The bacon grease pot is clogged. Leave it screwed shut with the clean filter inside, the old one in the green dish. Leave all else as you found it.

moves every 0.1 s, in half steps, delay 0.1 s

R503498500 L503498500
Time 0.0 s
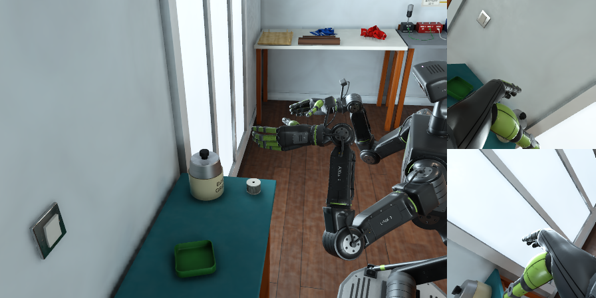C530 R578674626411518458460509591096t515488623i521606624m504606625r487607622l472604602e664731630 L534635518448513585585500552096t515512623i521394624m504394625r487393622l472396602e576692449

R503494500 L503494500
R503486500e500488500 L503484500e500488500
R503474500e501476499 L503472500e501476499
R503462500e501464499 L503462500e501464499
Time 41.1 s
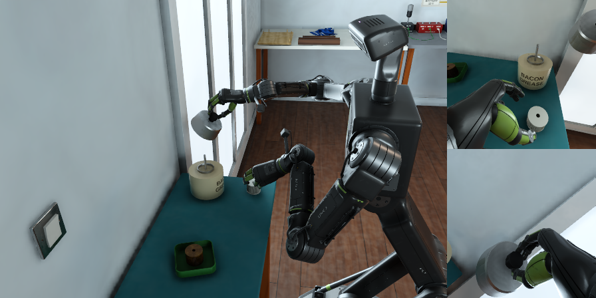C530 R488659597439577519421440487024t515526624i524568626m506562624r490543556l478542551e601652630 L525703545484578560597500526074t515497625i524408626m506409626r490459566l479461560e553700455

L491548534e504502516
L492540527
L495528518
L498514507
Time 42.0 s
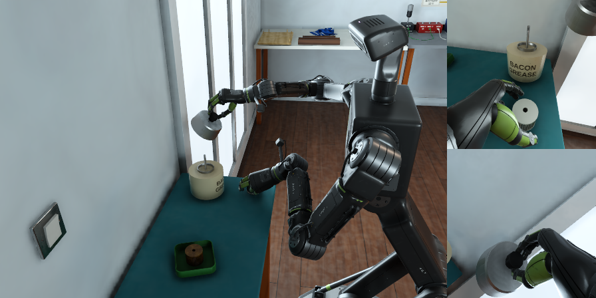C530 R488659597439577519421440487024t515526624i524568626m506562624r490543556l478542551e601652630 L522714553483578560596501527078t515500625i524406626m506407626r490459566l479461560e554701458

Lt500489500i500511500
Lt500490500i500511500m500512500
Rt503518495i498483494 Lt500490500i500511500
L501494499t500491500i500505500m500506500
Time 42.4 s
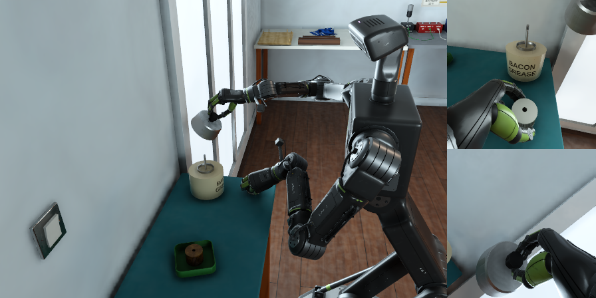C530 R488659597439577519421440487024t515526624i524568626m506562624r490543556l478542551e601652630 L522714553484579560597499526051t515487625i524421626m506421626r490459566l479461560e554701458

L501474499t500502500i500505500m500505500
L499448499t501499499i499502499m500503499r500500499l500500499
L490426498t501493499i499504499m500504498r500500497l501500498e474482525
L477414499t501487498m500503498l501500497e464474532
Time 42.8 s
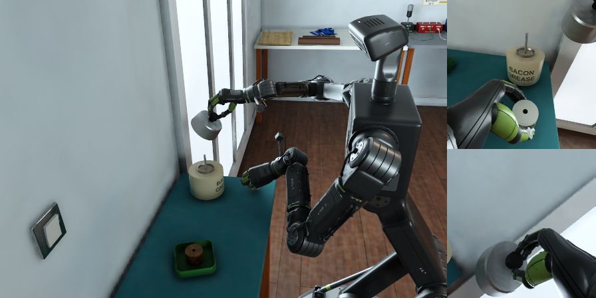C530 R488659597439577519421440487024t515526624i525568625m506562624r490543556l478542551e601652630 L521705554484578560597499526049t515488624i523423625m506424625r490459565l479461559e551699461

L463412499i500503500m500503499r500500497e461470534
L450414500t500487499i500506500m500506500r500500497l501500497e457464533
L439420503t500489499i500507499m500507499r500500497e455460529
L431426502r500500497l501500498e455456526
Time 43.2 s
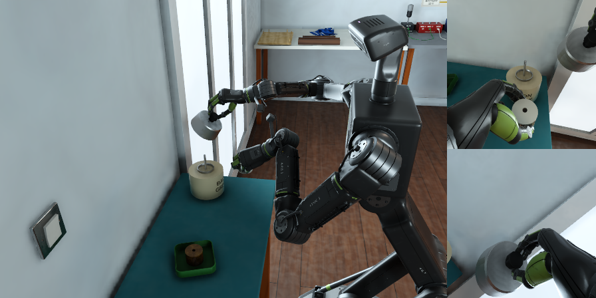C530 R488659597439577519421440487024t515526624i525568625m506562624r490543556l478542551e601652630 L513688554484579560597499526048t515485624i524423626m507423626r490459562l479461556e545694466

L425430502r500500497l500500498e456454523
L425436502e458454520
L425446502r500499497l500499498e464458515
L425458502e469462511
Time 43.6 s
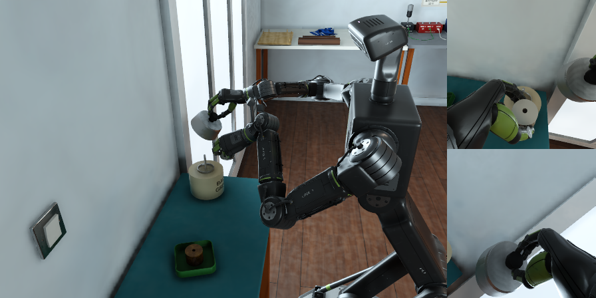C530 R488660597439577519421440487024t515526624i525568625m506562624r490543556l478542551e601652630 L494673556485579560597499526048t515486624i524424625m507423625r491460559l479461553e533682472

L432476501e477470505
L441490498r499499498l500499499e484478501
L451500497e489486500
L466506499e493492498
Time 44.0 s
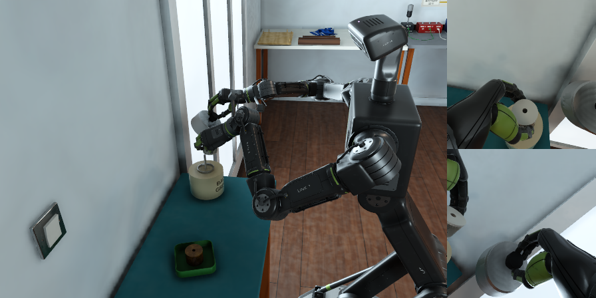C530 R488659597439577519421440487024t515526624i525568625m506562624r490543556l478542551e601651630 L481670556485579560597499526048t515486624i524424625m507423625r490458557l479460552e530677473

L482502498r500498499l500499499
hold
hold
L503498497
hold
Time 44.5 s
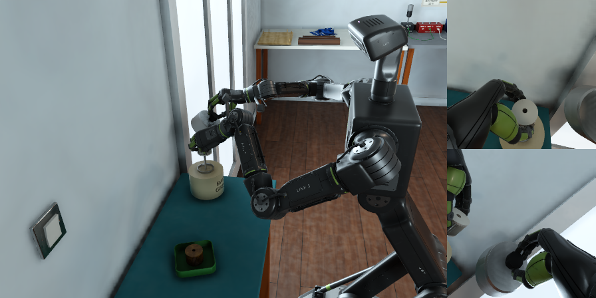C530 R488659597439577519421440487024t515526624i525568625m506562624r490543556l478542551e601652630 L477671557484578560597499526048t515486624i524424625m507423625r490457556l478459551e529676472

Rt505519495i497483495 L500500497
L499504496
L500506494
L502506496
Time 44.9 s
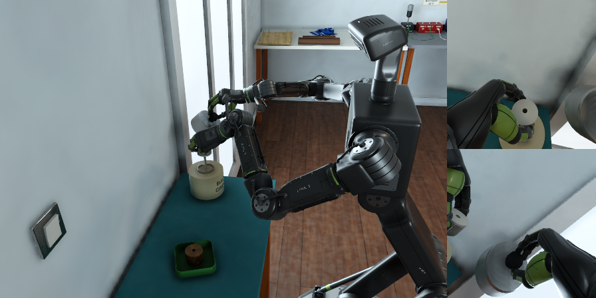C530 R488659597439577519421440487024t516526624i524568626m506562624r490543556l478542551e601652630 L477672556484578560597499526048t515486624i524424625m507423625r490457556l478459551e529677472

L503506497
L502508496
L502508496
L501510499
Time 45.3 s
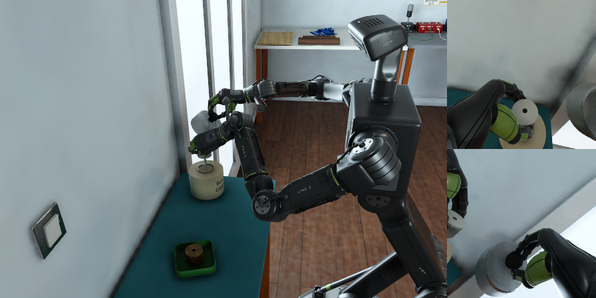C530 R488659597439577519421440487024t516526624i524568626m506562624r490543556l478542551e601652630 L477674556484578560597500526048t515486624i524424625m507423625r490457556l478459551e530678471

L501510499
Rt503519495 L503508497
hold
hold
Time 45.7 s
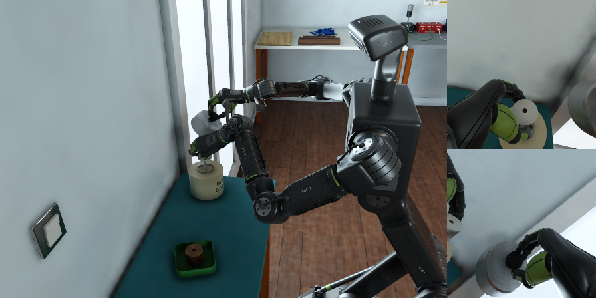C530 R488659597439577519421440487024t516526624i524568626m506562624r490543556l478542551e601652630 L477676556484578560597499526048t515486624i524424625m507423625r490457556l478459551e530679471

hold
L500518497
L500536497
L502544496
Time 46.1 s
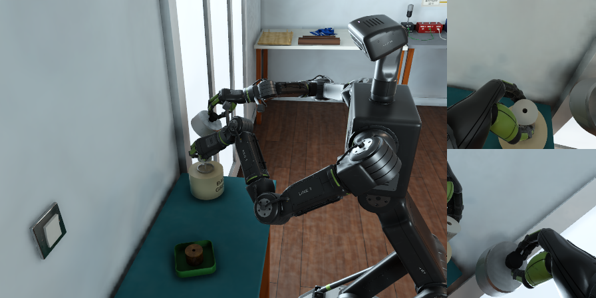C530 R488659597439577519421440487024t516526624i524568626m506562624r490543556l478542551e601652630 L477681556484579560597500526048t515486624i524424625m507423625r490457556l478459551e532681470

L503542497
L503536497t502488499m499506499
L501524499
Rt503519495m500500501 L501512499
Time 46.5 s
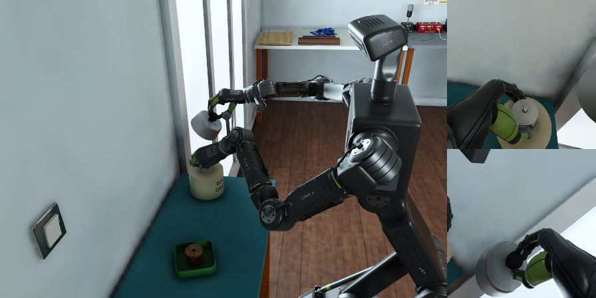C530 R488659597439577519421440487024t516526624i524568626m506562624r490543556l478542551e601652630 L477689556484579560597500526048t516486624i524424625m506424625r490457556l478459551e534684469

hold
L503498497
hold
R500496494500498500500 Lt500491499i500504500m500504499
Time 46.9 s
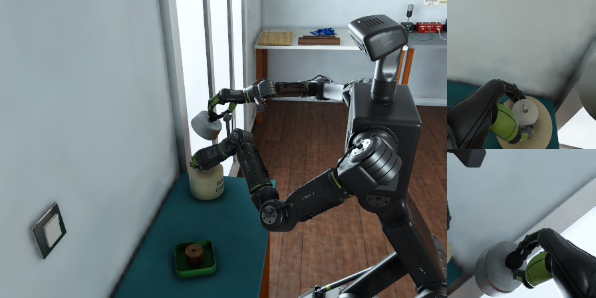C530 R488659597439577519421440487024t515526624i524568626m506562625r490543556l478542551e601652630 L477689556484578560597500526048t516486624i524424625m506424625r490457556l478459551e535684469

R495492477502490490500 Lt500497500i500501500m500501500
R490490460503478480500 L502496496t500501500i500499500m500499500
R486488453503472477500 L503490486t500503500i500497500m500497500e493496490
R486488453503472477500 L508482473t500505500i500495500m500495500
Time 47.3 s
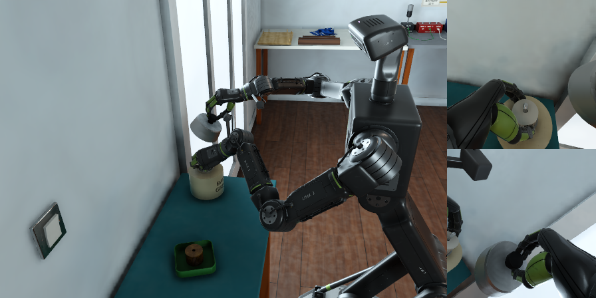C530 R486659590446583512417450476024t515526624i524568626m506562625r490543556l478542551e595647630 L477689556484579560597500526051t516488624i524422625m506422626r490457556l478459551e534684467

R486486450502472476500 L512476464t500514500i500485500m500484500r500502504l500500503
R487486452502474476500 L515476458t500510500i500487500m500487500r500501503l500501503
R487488452503474477500 L518482455506498503500t499506500r500502507l501502506
R487490452505472476500 L521490455511494506500r500501504l500501503e507514452
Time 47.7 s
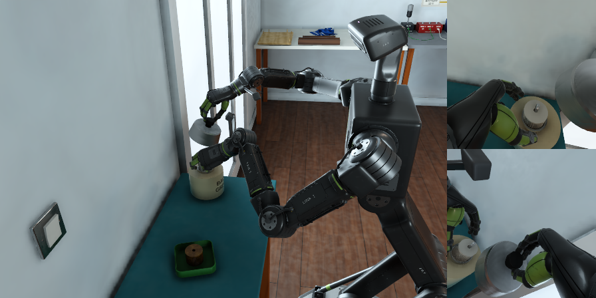C530 R483657580461592504416466458024t515526624i524568626m506562625r490543556l478542551e584641626 L480684547483577561596500527076t516499625i524408625m506408626r490458560l478460554e534686461

R484488451505472476500 L524502461515492507500r500500504e515520449
R484486451503472477500 L523512467518492508500r500500502l500500502
R486488450503472477500 L526518470521490508500r500500502
R486492453503474477500t503518495m500499499 L528520471522490509500r500500502
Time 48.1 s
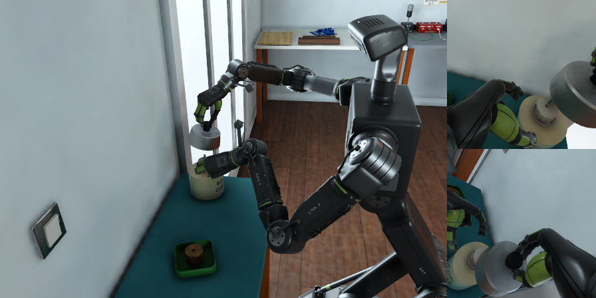C530 R480656569478598500423482439024t515526624i524568626m506562625r490543556l478542551e571636618 L485686540474567569594501533076t515499625i524408625m506408625r490459564l478460557e541692450

R487496457503474477500 L526522475524490511500r500500502l500500502
R488504461503474477500 L523524478522490509500r500501501
R491522464502480482500 L519526482521490510500r500501501
R492538469502488490500e477508470 L515528486521490510500l501501501
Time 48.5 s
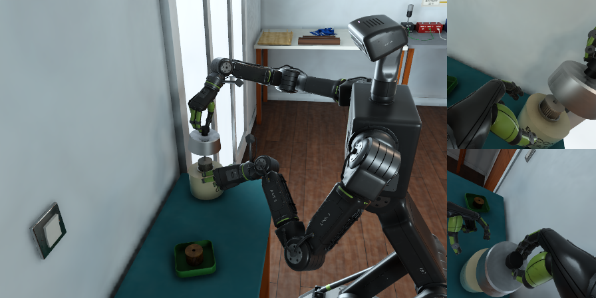C530 R477658561494600499433496425024t515526624i524568626m506562624r490543556l478542551e560633607 L489691536464552577591502541076t515499625i524408625m506408625r490459566l478460559e553700443

R496550482502494496500e489514486 L514530492522490509500
R500554494 L510532496522490509500
R503546500 L506532500521490510500e544518500
R501534501 L504534504521490510500e542514507
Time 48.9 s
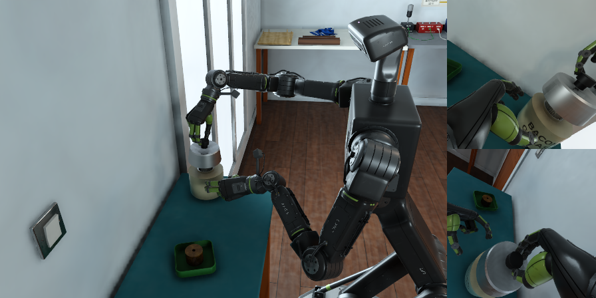C530 R477670558497600500436497424024t515526624i524568626m506562624r490543556l478542551e559637606 L490698535455537582588501548076t515499625i524408625m506408625r490460566l479461560e564705441

R500516500 L501534507520492509500e539514515
L498528507517492506500e522508515
L498516504510494504500e505502509
R503496497 L501504501
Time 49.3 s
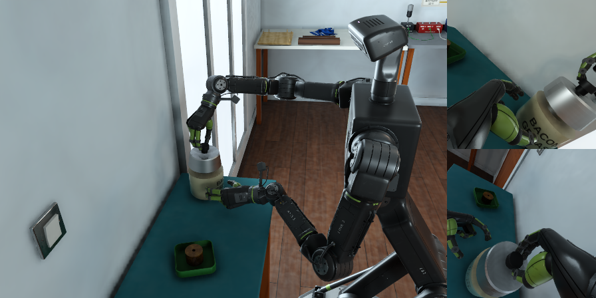C530 R476672559496600500435497424024t515526624i524568626m506562624r490543556l478542551e560639606 L490704536449524583585500552076t515499625i524408625m506408625r490460566l479461560e569707443

hold
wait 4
L501496499
hold
hold
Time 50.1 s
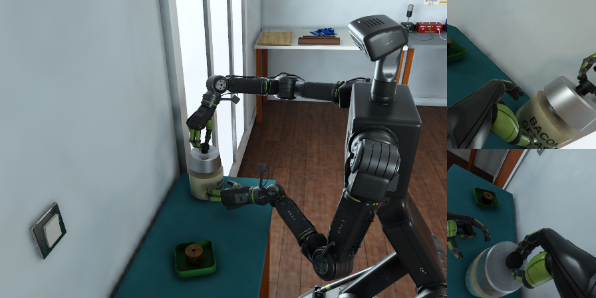C530 R476672559496600500435497424024t515526624i524568626m506562624r490543556l478542551e560639606 L490704537449524583585500552076t515499625i524408625m506408625r490460566l479461560e569707444

Rt505518495
hold
Lt500501500i499498500
Lt500510499i499488497m500493499r500501505l500500501
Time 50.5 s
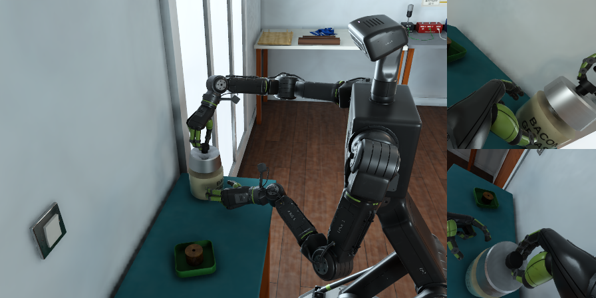C530 R476672559496600500435497424024t516526624i524568626m506562624r490543556l478542551e560639606 L490704537449524583585500552076t515499625i524407625m506408625r490460566l479461560e569707444

Lt500523494i498478492m499485496r498491529l500500515
Lt500531486i498470485m498469487r496456548l497480540
Lt502527483i498478487m498469484r496421537l492438539
Lt500516487i499484489r498423513l489416509
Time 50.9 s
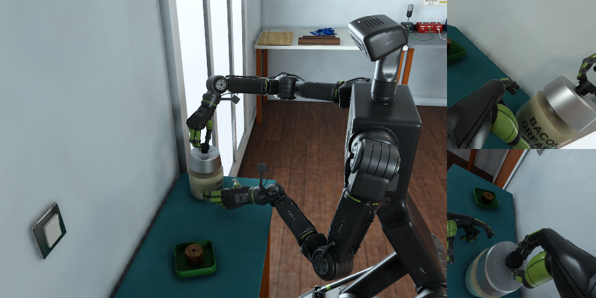C530 R476672559496600500435497424024t516526624i524568626m506562624r490543556l478542551e560639606 L490704537449524583585500552096t515530614i522378613m505380615r486422615l476443600e569707444

Lr501449491l492433485
Lt499502498m500497498l498469480
Rt503518495 Lt500501499r501491494l501492490
R500498500499500496500
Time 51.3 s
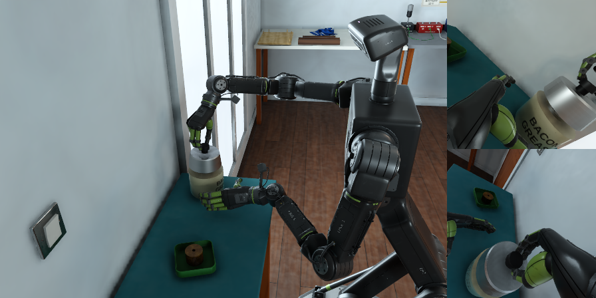C530 R476672559496600500435497424024t516526624i524568626m506562624r490543556l478542551e560639606 L490704536449524583585500552096t515536607i521371607m504370608r487371606l469377585e569707444

R497502503496500493500 Ll500498498
R497504503496500493500 Ll500500501
R500508500497500494500
R501506499 Ll500500501
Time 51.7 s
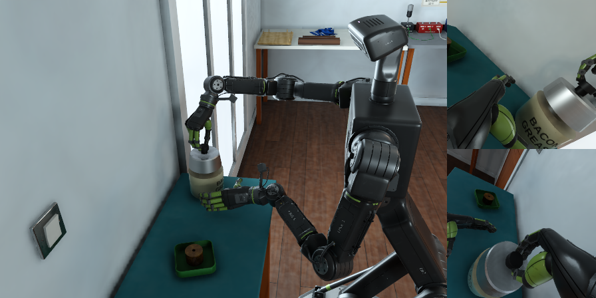C530 R476674559501600497435499424024t515526624i524568626m506562624r490543556l478542551e558639604 L490704536449524583585500552096t515536606i521371607m504370608r487369604l469375584e569707444

R503506497
R503506500
R503508500
R501508499
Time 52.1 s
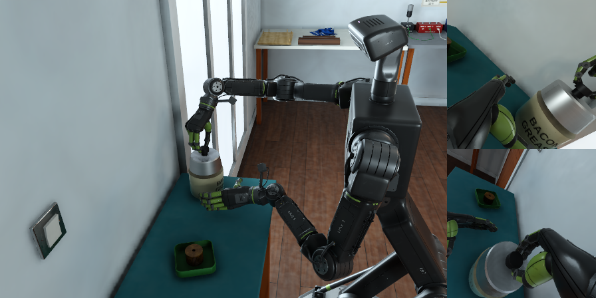C530 R476676559502600497435499424024t515526624i524568626m506562624r490543556l478542551e558640604 L490704536449524583585500552096t515536606i521371607m504370608r487369604l470376585e569707444

R503508497
R503506497
hold
hold
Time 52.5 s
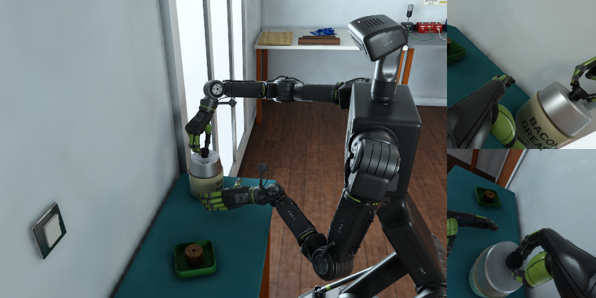C530 R476678559501600497435499424024t515526624i524568626m506562624r490543556l478542551e559641604 L490704537449524583585500552096t515536606i521371607m504370608r487369604l470376585e569707444

R501498499500510500500 L497498506
R503498500500522500500 L494498514
R504498502500538500500 L491500517
R504498502500552500500 L490500518500502500500
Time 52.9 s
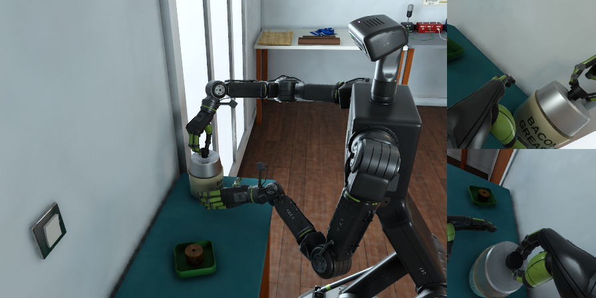C530 R476678559501600497427499432024t514526624i524568626m506562624r490543556l478542551e560641605 L489704539449524583585500552096t515536606i521371607m504370608r487369604l470376585e569707445

R504498502500560500500 L488498519
R506500500500562500500 L488498522
R506500500500560500500 L488500522
R506500500501560499500 L487500521
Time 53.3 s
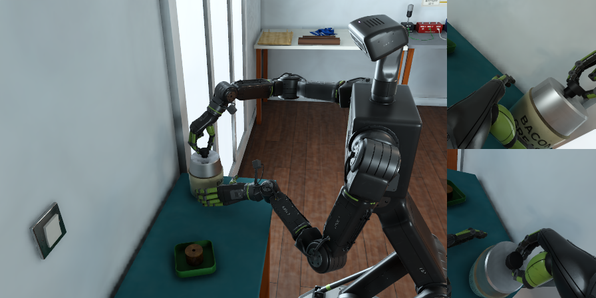C530 R477678560499600497403498475024t514526624i524567626m506562624r490543556l478542551e563640610 L485704544450524583586500552096t515536606i521371607m504370608r487369604l470376585e566706451

R504500499501560499500 L488500519
R504500499500560500500e485490484 L490500518
R504500499500562500500 L488500517
R504500499500560500500 L490500515
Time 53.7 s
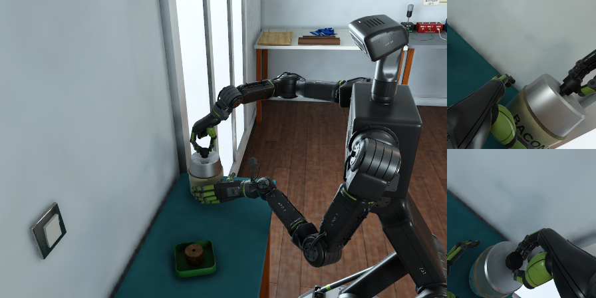C530 R478677560498600497402499521024t514525624i524567626m506562624r490543556l478542551e560638607 L483705549450524583586500552096t515536606i521371607m504370608r487369604l470376585e564705456

R503500497500560500500 L491500514
R503500497501562499500 L491498514
R504498496501560499500t506520495e470492454 L493498513e487494510
R504498496500560500500 L494500508
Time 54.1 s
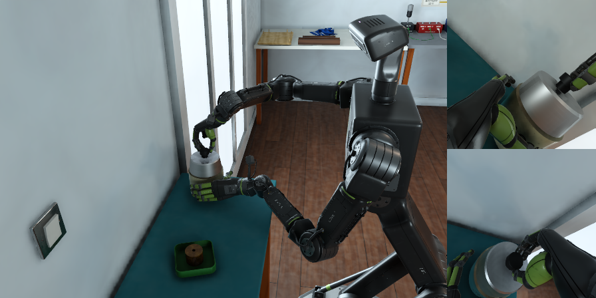C530 R478677560497600498421499561024t513525624i524567626m506562624r490543556l478542551e554637599 L480705552450524583586500552096t515536606i521371607m504370608r487369604l470376585e562704460

R503498497500562500500 L496500507
R503498497500558500500 L498498507
R502498496500536500500 L498498504
Rt508520495i497485495
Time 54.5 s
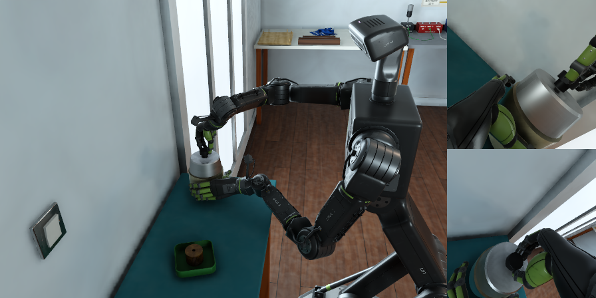C530 R479678559496600500450498586024t513525624i524566625m506562624r490543556l478542551e549637590 L479705554450524583586500552096t515536606i521371607m504370608r487369604l470376585e561704461

hold
hold
R500498500500500494500t506516497i499488497 L503498500500502500500t500496504i500505505m500506505r500506505l502506506
R499496499500502492500t502505499i500496499 Lt500488510i500511510m500512510r500512510l502511511
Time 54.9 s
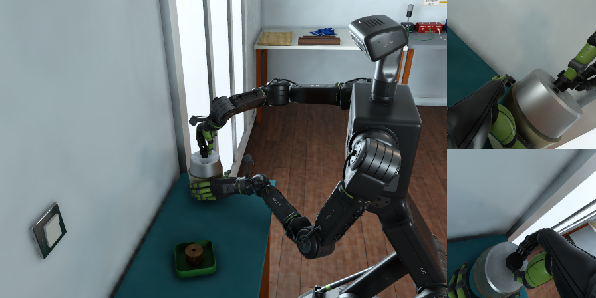C530 R479677559498600500450499587025t514524624i523566625m506561624r490543556l478542551e549637589 L480705554450524583586500551096t515536607i521371608m504371609r487370605l470378587e561704461

R499496499499508496500t499499500i500501500m500501500e493488487 L501498499i500512510m500512510r500512510l502512511
R499498499499512499500t499497500i500503500m500504500 Lt500490507i500514510m500512509r500512509l500512509
R496502501500510500500t500496500i500505500m500506500e496488490 Lt500501500i500515509m500513508r500513508l500509506
R493510504500506500500t502485499i500516500m500519501r500498503l501498502e497486494 Lt500506495i500505503m500507504r500509505l499503502
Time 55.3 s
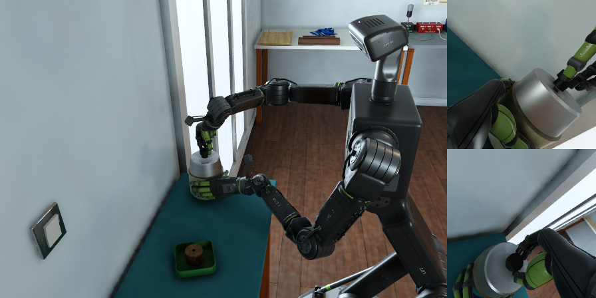C530 R478678559499600500456500590032t511520625i524569626m506565624r490543556l478542551e548635586 L479705553450524583586500551096t515527615i521383619m504385621r487386618l473397603e561704461

R490518507499506499500t504472498i500526500m500525502r500498506l500499503 Lt500501498i500505501m500499498r500504502l499496497
R491524508499506499500t505463495i500527500m500532501r500499504l500499504 Lt500497500i499504500m500498497
R494520508t502479499i500517500m500524500r500499503l500499503 Lt500495503i499505502m500501499r500501500l500496497
R497514506t500495500i500507500r500500502l501497504 Lt500494504i500506503l500498499
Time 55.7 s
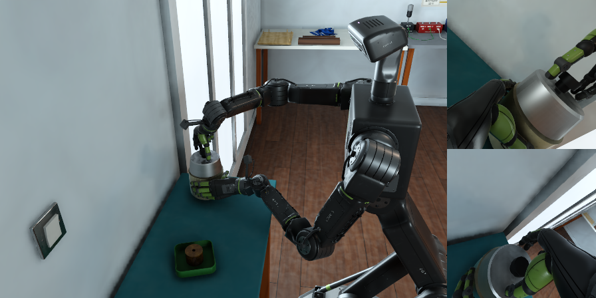C530 R476683561500600500460500591096t516485622i524599626m506598626r490541561l478541555e547636585 L479705553450524583586500551096t515529612i521386619m504386620r487388619l472396602e561704460

R500506503i500505499l501498503 Lt500496503i500507503r500503501
Rt500506502r500500502l501499503 Lt500497502r500501500
Rt501507502r500500502 Lt500495503i500508504m500504502l499501500
Rt501507502r500500502 Lt500494503i500508504
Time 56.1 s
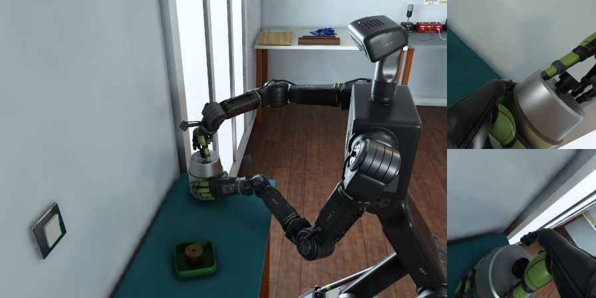C530 R475683561500600499459501591096t515486622i524603625m506603625r490541564l479538558e547636585 L479705553450524583586500552096t515524616i521387620m504387621r487389619l472395602e561704461

R500502503t501508502r500500502l500501501 Lt500493502i499511504m500505502l500502501
R484504498t500508503 Lt500494502
R463506496t501509503 Lm500506502r500502501
R440506513t502510503
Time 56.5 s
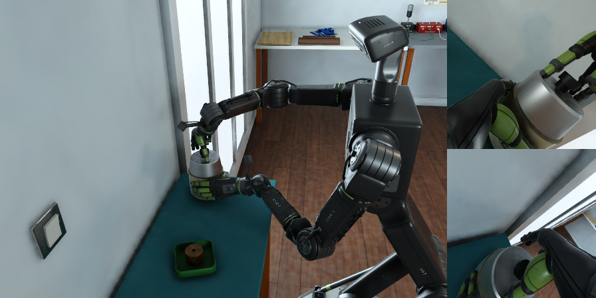C530 R471683560500600499459501591096t513487623i524604625m506603625r490541565l479539559e546636580 L479705553450524583586500552096t515522617i521386620m504387622r487388619l472397603e561704460

R430506536 Lt500495502i500513505m500507502
R449506568t503511503
R479506589
R522506593
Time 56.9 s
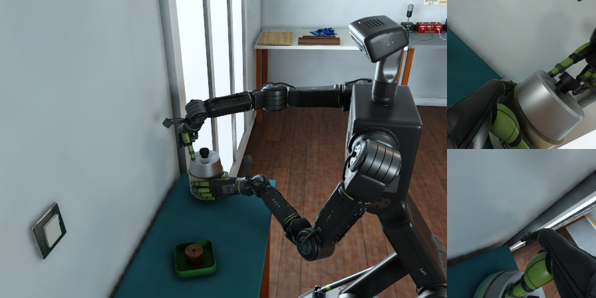C530 R461683572501600499460502591096t515490624i524604625m506603625r490541565l479539559e544634575 L479705553450524583586500552096t515523617i521387621m504388623r487389619l472397603e561704461

R556508579t502508502
R582510546t501508502r500499501
R595510507
R584512467t498507501 Li500512504m500505501r500503501
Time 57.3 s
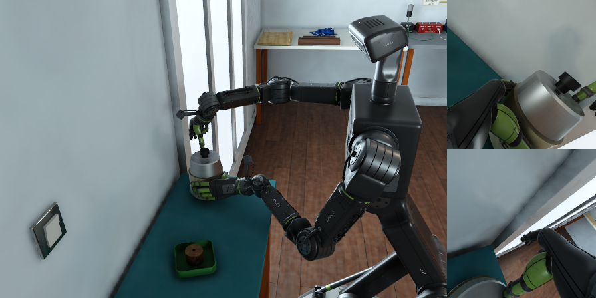C530 R473683582499600498460501592096t518493625i524604625m506603625r490540566l479539559e551637593 L479705553450524583586500552096t515523617i521387621m504388623r487389619l472397603e561704460

R563512435t497505501
R528512416t497504500
R491510409t497502500
R452510427t498501500
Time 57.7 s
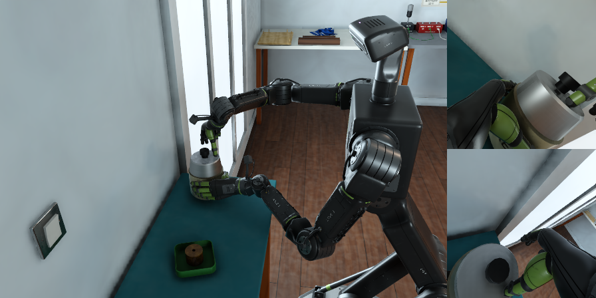C530 R481683566500600498460502592092t515496625i524604625m506603625r490540566l479539559e551640592 L479705553450524583586500552096t515523617i521387621m504388622r487390619l472397603e561704460

R428510453t499499499
R418508492t500498499
R420508529t504499499
R445506564t506500500
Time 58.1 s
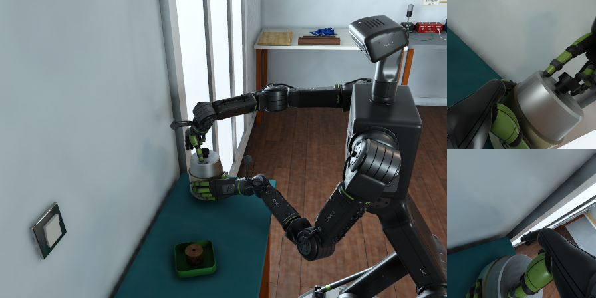C530 R464683563501600498460502591096t510492623i524604625m506603625r490540566l479539559e544637573 L479705553450524583586500552096t515523617i521387621m504388622r487390620l472397603e561704460

R475504584t507502501
R516506590t507502501
R552506581 Lt499495501i499512504
R579508549
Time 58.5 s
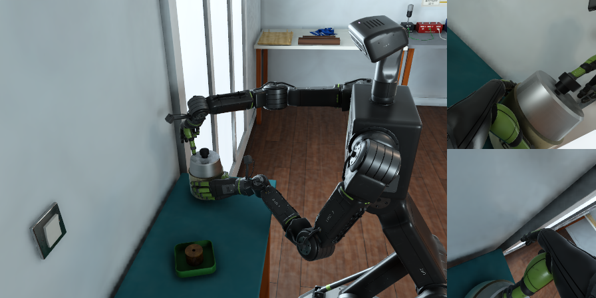C530 R465683580500600499459501591096t519490623i524604625m506603625r490540566l479539559e548638586 L479705553450524583586500552096t515523617i521388621m504388622r487390620l472397603e561704460

R594508512t499505501
R587510470t497504501
R567510439
R532510417t494504501
